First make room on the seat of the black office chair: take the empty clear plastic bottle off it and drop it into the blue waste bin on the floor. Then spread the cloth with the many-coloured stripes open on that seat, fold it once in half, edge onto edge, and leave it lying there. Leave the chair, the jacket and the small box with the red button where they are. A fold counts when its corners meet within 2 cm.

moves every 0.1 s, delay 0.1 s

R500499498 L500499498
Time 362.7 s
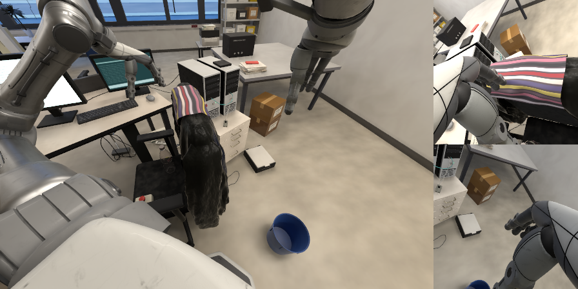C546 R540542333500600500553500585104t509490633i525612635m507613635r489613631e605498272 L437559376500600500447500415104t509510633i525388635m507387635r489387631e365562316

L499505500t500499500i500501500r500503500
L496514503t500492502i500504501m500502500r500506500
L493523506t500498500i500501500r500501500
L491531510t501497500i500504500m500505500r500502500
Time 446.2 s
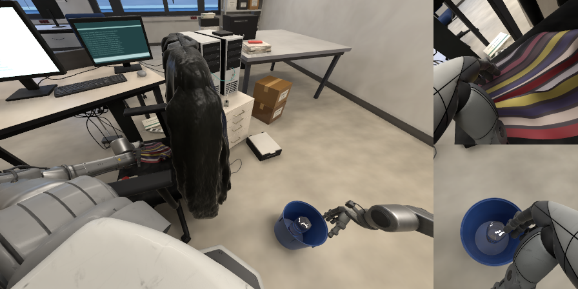C546 R618677301454586477553547571091t510497634i525605636m507605636r489605632e644567229 L379680399499600500527500404104t506531622i525368621m506367620r488368619e363591298

L500503497t500503495r500497497
L500503497t499509492i500496496m500495496r500496496
L501503497t499510491i500499499m500499500
L501504496t499512489i500497497m500498498r501495495
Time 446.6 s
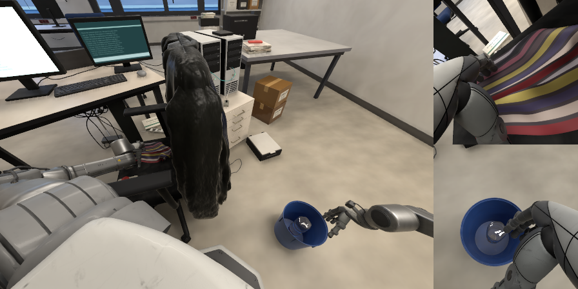C546 R618677301454586477553547571091t510497634i525605636m507605636r489605632e644567229 L379681398500600498527498404104t507531620i525361614m506359614r488362613e363591298

L500503496t499510490
L500504496t499509491
L500504497t499508491r500499499
L500504497t500507492
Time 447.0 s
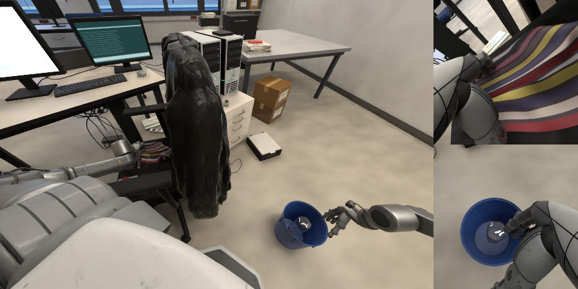C546 R618677301454586477553547571091t510497634i525605636m507605636r489605632e644567229 L379682397500600499527499404104t506538615i525358611m506356611r489357609e363592297

L500504498i500500501m501502501
Lm501503501
Lm501503502
Li501501501m501503502
Lm501504503
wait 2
L500494497i501501501
L500483498t500503497i500503503m500505504r500502502
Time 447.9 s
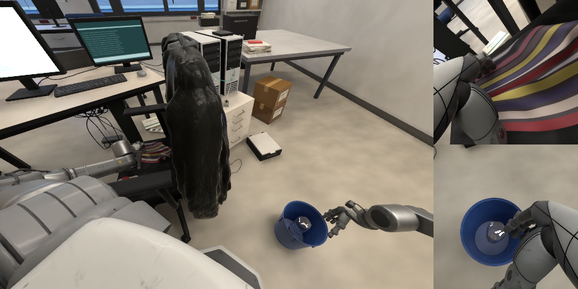C546 R618677301454586477553547571091t510497634i525605636m507605636r489605632e644567229 L379682398500600499527499404104t506540614i525357612m507356611r489357608e364593297

L499474501t500497502i500506505m499505505r500505505
L499470503t501493505i499508508m499506507r500508508
L498470507501500500500t501491509i500510509m500508508r500510509
L497473510502500500500t501488510i500510509m500510509r500511509
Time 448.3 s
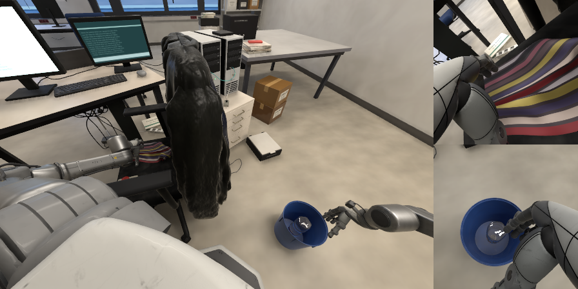C546 R618677301454586477553547571091t510497634i525605636m507605636r489605632e644567229 L379672398500600499527499404104t506537616i525363617m506363618r489362613e361585297

L496478511t501488507i500511508m500511508r500511508
L497482511501500500500t501489505i500511507m500511507r500510508
L498489507i500511507m500511507r500510507
Li500511506m500510506r500511506
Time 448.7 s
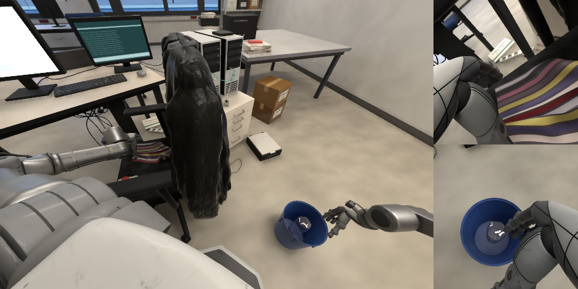C546 R618677301454586477553547571091t510497634i525605636m507605636r489605632e644567229 L378664402500600501527501404104t507524626i525375628m506375628r489374623e359578299

L500498499t500498500i500511505m500511504r500511504
Lt500496501i500511502m500511502r499511502
Lt501494503i500510501m500511501r499510501
Lt501493504i500509500m500510500r500510500
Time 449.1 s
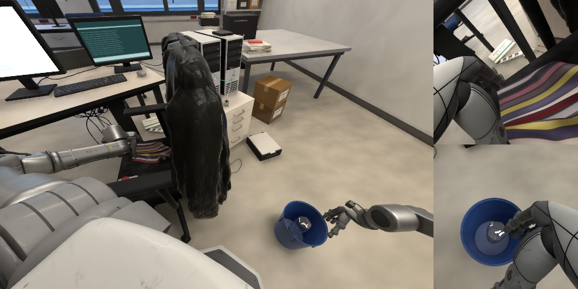C546 R618677301454586477553547571091t510497634i525605636m507605636r489605632e644567229 L377662403500600501527501404104t508516630i525392636m506391635r489390631e359578299

Lt501492503i500509500m500510500r500510500
Lt501490502i500509500m500505500r500510500
Lt501490501i500504500m500505500r500505500
Lt502491500i500503500m500505500r500504500
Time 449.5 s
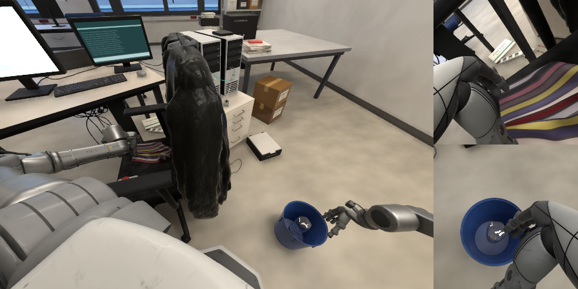C546 R618677301454586477553547571091t510497634i525605636m507605636r489605632e644567229 L377662403500600501527501404089t509508633i525403636m506402635r489402631e359578299

Lt502491500i500502500r500502500
Li500499500m501500500
Lt500492501i500506500m500503500
Lt500499500i500501500m500501500
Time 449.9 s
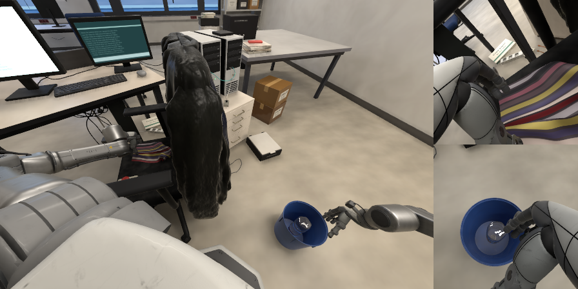C546 R618677301454586477553547571091t510497634i525605636m507605636r489605632e644567229 L377662403500600501527501404071t511494634i525407636m506407635r489407631e359578299

L500500499t500498500
L499508500t500493500i500503500m500502500
L498516502501500500500t500501500i500499500m500499500
L498521502t500499500i500500499m500499500e507520503
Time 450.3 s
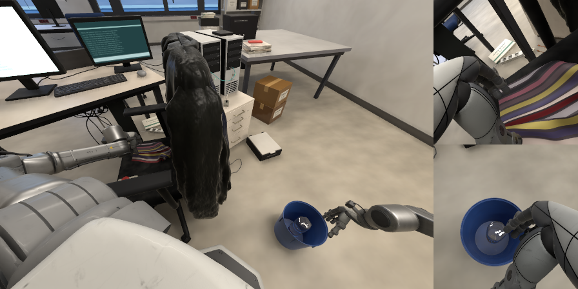C546 R618677301454586477553547571091t510497634i525605636m507605636r489605632e644567229 L377663403500600501527501404067t512491634i525409636m506408635r489407631e360579300

L499522501t500502499i500497500e507519502
L500519500e507518501
L500513499e505513499
L500506499e503508500
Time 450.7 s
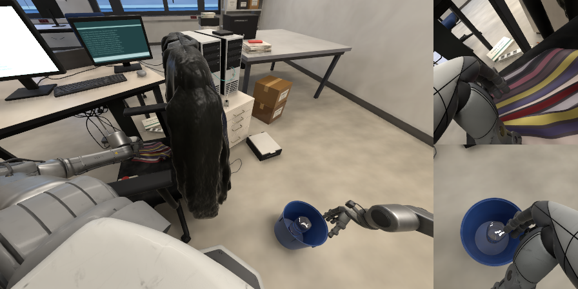C546 R618677301454586477553547571091t510497634i525605636m507605636r489605632e644567229 L377672404500600502527502404065t512490634i525408635m506408635r489407631e363587300

Le501503500
hold
hold
hold
L500500499
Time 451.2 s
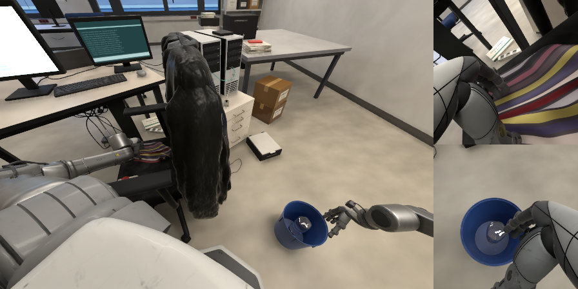C546 R618677301454586477553547571091t510497634i525605636m507605636r489605632e644567229 L377675404500600502527502404066t512490634i525407636m506408635r489407631e363589300

L500502499500500501500
L500503499
L500504499
Lt500500501
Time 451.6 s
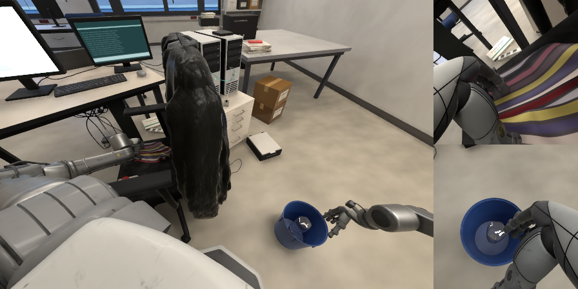C546 R618677301454586477553547571091t510497634i525605636m507605636r489605632e644567229 L377675405499600502527502404066t512490633i525407636m506408635r489407631e363589301

hold
hold
Lt500502500i500499500m500498500r500498500
L500503499t499504500i500498500m500497500r500497500
Li500498500
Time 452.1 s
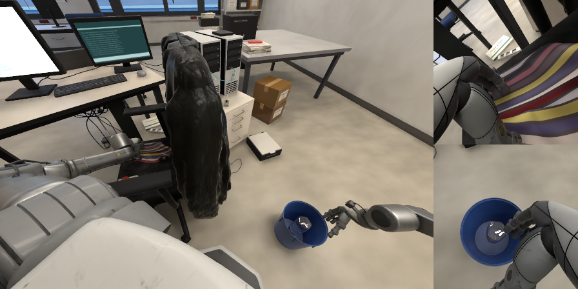C546 R618677301454586477553547571091t510497634i525605636m507605636r489605632e644567229 L377675405499600501527501404067t512490634i525407636m506408635r489407631e363589301

Lt499505500
Lt499505500i500499500m500499500r500499500
L500503497t499509500i500497500m500497500r500497500
L500503496t499507500i500498500m500499500r500499500
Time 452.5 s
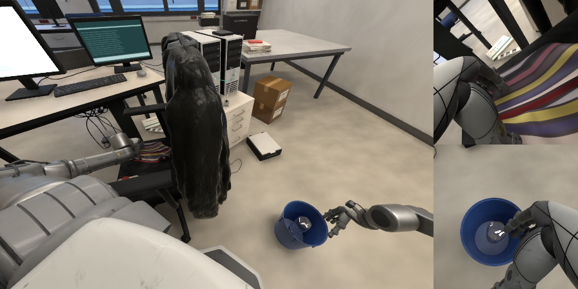C546 R618677301454586477553547571091t510497634i525605636m507605636r489605632e644567229 L377675405499600501527501404071t512492634i525405636m506405635r488404631e364589301

L501503495t498511499i500496500m500496500r500496500
L501504494i500498500m500498500r500498500
L501504494t498513499i500495500m500495500r500495500
L500504494t499510499i500498500m500497500r500498500
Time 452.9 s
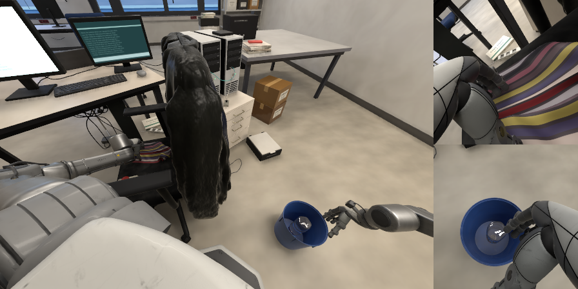C546 R618677301454586477553547571091t510497634i525605636m507605636r489605632e644567229 L377675404499600501527502404079t511497634i525401636m507402635r488401631e363589300

L500504495t498511498i500495500m500495500r500495500
L501504495t499509498m500494500
L501504495t498512497i500494499m500491500r500493500
L500504495t499506499i500498500m500494501r500497500
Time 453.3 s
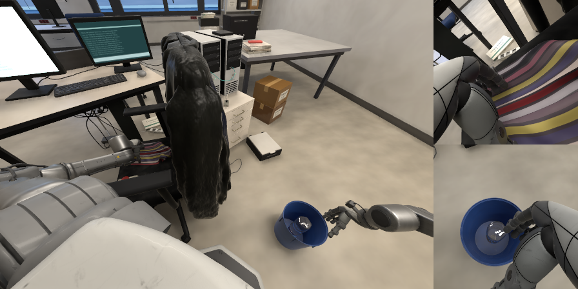C546 R618677301454586477553547571091t510497634i525605636m507605636r489605632e644567229 L377676402499600502527502404097t509508633i525395636m507395635r488395631e363590299

L500504495t499506498i500495500m500491500r500496500
L500504495t499505498i500495500m499489500r500495500
L501504496t499508497i500493498m499486498r500492498
L501504496t499505499i500497499m499489499r500496499
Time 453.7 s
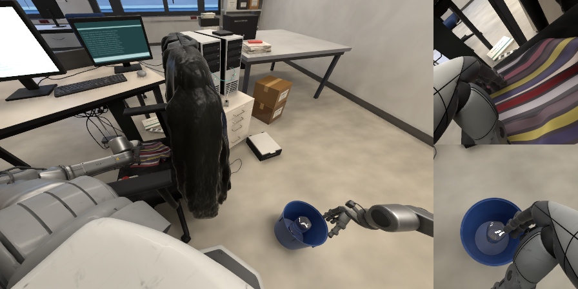C546 R618677301454586477553547571091t510497634i525605636m507605636r489605632e644567229 L378676401498600503527503404104t508516631i525388635m507387635r488388631e363591297

L500504496t499505498i500495497m499489497r500495498
L500503495t500501500m500495498r500498499
L501504495t500504498i500492495m500496497r500496497
L501504495t500498500i500497497m501507501r500501500
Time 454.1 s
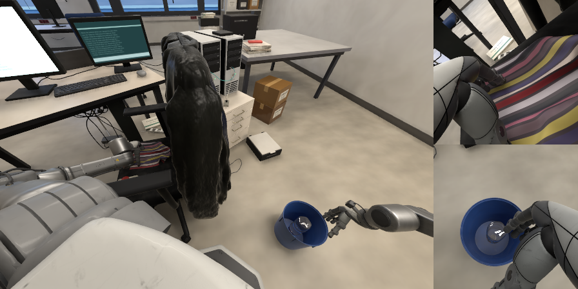C546 R618677301454586477553547571091t510497634i525605636m507605636r489605632e644567229 L378677399499600502527503404104t508520629i525384634m506375632r488383629e362591296

L501504495t500501499i500496495m501505500r500498499
L501504495t500498500i500500499m500505501r501500500
L501504495t500502497i500497499m500502499r500496498
L501505494r500496498
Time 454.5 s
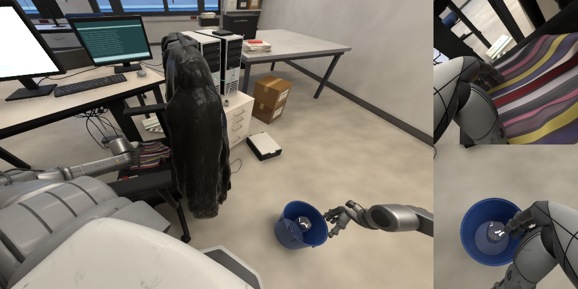C546 R618677301454586477553547571091t510497634i525605636m507605636r489605632e644567229 L378677398499600502527502404104t508519629i525380629m507378631r488381628e362591295

L501505494t499507495i500495497m500497496r500493496
L501504494t499505497i500498499m500500498r500497498
L501504495500500499500t499510496i500496497m500496496r500496497
L501505495t499509497i500499500m500499500r500499499
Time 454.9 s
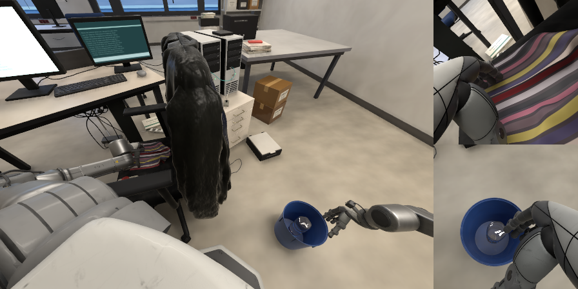C546 R618677301454586477553547571091t510497634i525605636m507605636r489605632e644567229 L379677397499600501527501404104t508518627i525376628m506376628r489375625e362591294

L500505495t498512495i500496497m500496498r500496497
L500505494501499500500i500499500m500500501r500499499
L501505494t498515492i500497497m500497497r500496497
L501505494t498514493i500501500m500501500r500501500
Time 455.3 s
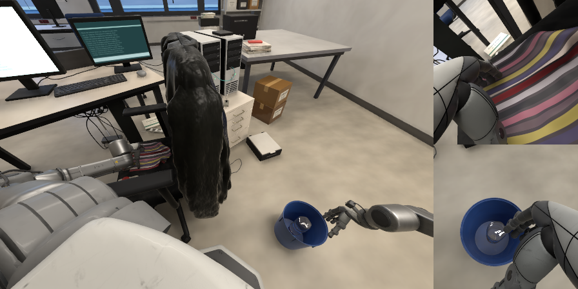C546 R618677301454586477553547571091t510497634i525605636m507605636r489605632e644567229 L379678396500600500527500404104t508521627i525373626m506372626r488372622e362590294

L501506494501500500500t498516492i500497498m500498498r500497498
L501505494t499515488i500494496m500494496r500494496
L501505494t499514484i500491492m501490492r500492493
L501504496t500512484i500490490m501487488r500493493
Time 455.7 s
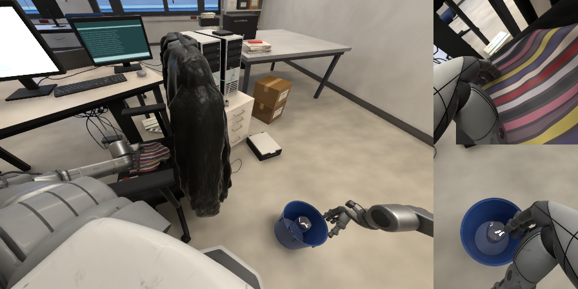C546 R618677301454586477553547571091t510497634i525605636m507605636r489605632e644567229 L379678394499600499527499404104t506531623i525370623m506369623r488369619e361591293

L500502498t500506494i500492492m500488488r500493493
Lm500496496r500494495
Lm500501501
Lt500503498m500503503
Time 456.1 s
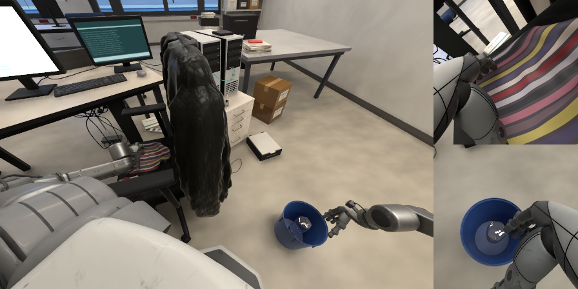C546 R618677301454586477553547571091t510497634i525605636m507605636r489605632e644567229 L380680393500600500527500404104t506538615i525359613m507356611r488358610e362592291

Lt500501499
hold
Lt500499500
hold
L500500499
L500503500499500500500t500501499
L500505500
